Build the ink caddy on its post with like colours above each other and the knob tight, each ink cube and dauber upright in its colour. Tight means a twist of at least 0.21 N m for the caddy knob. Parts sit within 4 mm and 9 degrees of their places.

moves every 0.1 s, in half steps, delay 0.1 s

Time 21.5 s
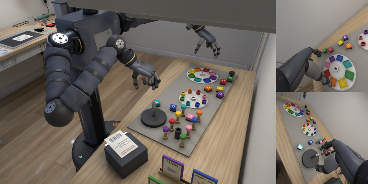C535 R505626439499600500600501502053t515513624i523580625m506581625r490540566l479539560e432615385 L592632525500600500415500552096t515512623i523394624m506394625r490460566l478461560e536595610

R547554569502486498500
R542554566502488500500
R536548557500488500500
R529536547500490498500
R520524532
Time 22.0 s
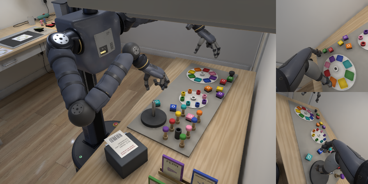C535 R516639455500600500599500513053t515513624i523580625m506581625r490540566l479539560e445624394 L592632525500600500415500552096t515512623i523394624m506394625r490460566l478461560e536595610

R511514520500496500500
R506506509
hold
hold
R498500500 L500502500t500499500i501502501m500501500
R498506500 L500508500t500491501i501512501m500509500
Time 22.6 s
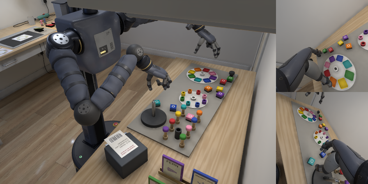C535 R517641457500600500599500515053t515513624i523580625m506581625r490540566l479539560e447625396 L592632525500600500415500552096t515512623i523394624m506394625r490460566l478461560e536595610

R498516500 L500516500t500488501i500514501m500512500
R496532499 L498532498t500486501i500512500m500512500
R496548499 L497548497t500490500i500510499m500512500
R496564499 L496566493t500493500i500511500m500512500
R500570498 L497578488t500493500i500511500m500512500
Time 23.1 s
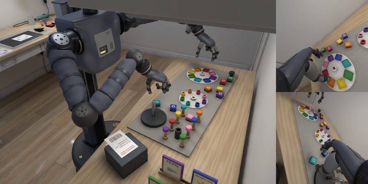C535 R517649458500600500599500515053t515513624i523580625m506581625r490540566l479539560e443630396 L591641525500600500415500552069t515496624i524413625m506411625r490460566l478461560e536597610

R502562500 L498580492t500490500i500505500m500505500
R502550502 L499574496t500496500i500503500m500505500
R500534500 L500564500t500496500
R498522500 L500550500t500501500m500501500
L500534502t500490499i500505499m500504499r500500499l501500499
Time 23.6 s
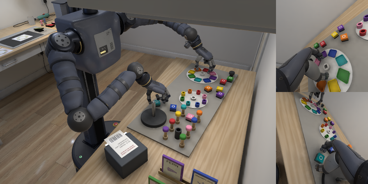C535 R517663457500600500599501515053t515513624i523580625m506581625r490540566l479539560e438635398 L591660523500600500415500552051t515487624i524422625m506421625r490460566l478461560e536602609

L498520500t500497500i500501500m500501500r500501500l501500500
L500508498t500492499i500504500m500505499r500500499l501500499
Lt500502500i500498500m500499500r500500501l500500501
L500504500i500498500r500499500l500499500
Ll500500501
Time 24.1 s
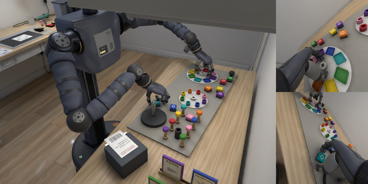C535 R517663458500600500599500515053t515513624i523580625m506581625r490540566l479539560e438635398 L591663523500600500415500552043t515482624i524424625m506424625r490460566l479461560e536603609

R500500498 Lt501503501l500500499
R499500496 L496502501t501504501
R501500494 Lr500501500
hold
Ll500500501
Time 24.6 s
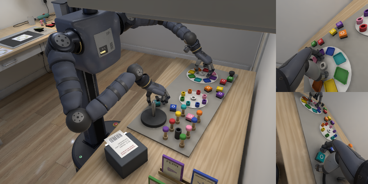C535 R517663457500600500599500515053t515513624i523580625m506581625r490540566l479539560e437635398 L591663523500600500415500552047t515484624i524422625m506422625r490460566l478461559e536603609

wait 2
Rt500506500i500495500m500495500 Lt500496500i500505500m500504500
Lt500495500
Ri500495500m500495500 Li500505500m500504500
Rt500504500i500495500m500495500 Lt500495499i500504500m500504500
Rt500504500m500495500 Lt500495499i500504500m500504500
